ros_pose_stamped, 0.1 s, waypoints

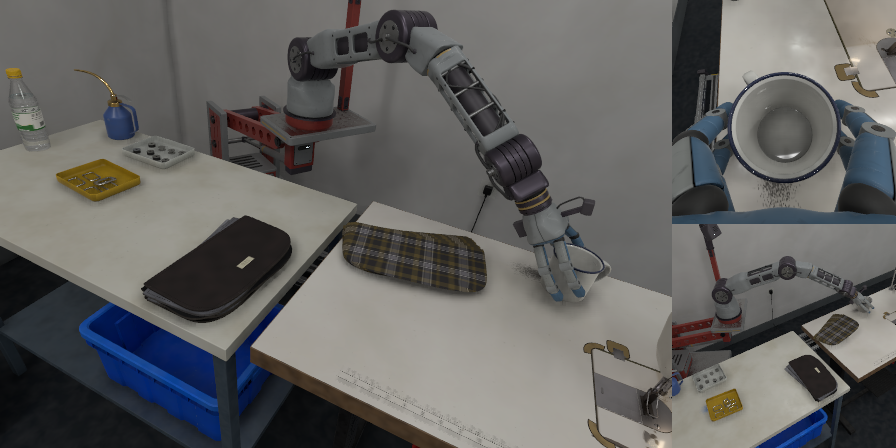R 1223 33 79, 64 26 -72, 38 -92 0, 106, tips 19 -61 147, 18 61 147, -18 62 147, -18 -61 146. Base. Camera 1428 -722 549, -65 52 -55, 57 82 10
pose: {position: {x: 1.2232, y: 0.0327, z: 0.0786}, orientation: {x: -0.910, y: -0.180, z: -0.366, w: 0.072}}
gripper: {position: 0.1057}
thumb: {thumb_x: 0.0187, thumb_y: -0.0612, thumb_z: 0.1466}
index: {index_x: 0.0184, index_y: 0.0606, index_z: 0.1469}
middle: {middle_x: -0.0184, middle_y: 0.0617, middle_z: 0.1466}
ring: {ring_x: -0.0184, ring_y: -0.0612, ring_z: 0.1464}
base: {forward: 0.0000, left: 0.0000, turn_left: 0.000}

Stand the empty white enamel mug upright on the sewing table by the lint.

pose: {position: {x: 1.2180, y: 0.0305, z: 0.0846}, orientation: {x: -0.910, y: -0.180, z: -0.366, w: 0.072}}
gripper: {position: 0.1160}
thumb: {thumb_x: 0.0187, thumb_y: -0.0672, thumb_z: 0.1466}
index: {index_x: 0.0184, index_y: 0.0676, index_z: 0.1469}
middle: {middle_x: -0.0184, middle_y: 0.0675, middle_z: 0.1466}
ring: {ring_x: -0.0184, ring_y: -0.0671, ring_z: 0.1464}
base: {forward: 0.0002, left: 0.0002, turn_left: 0.000}
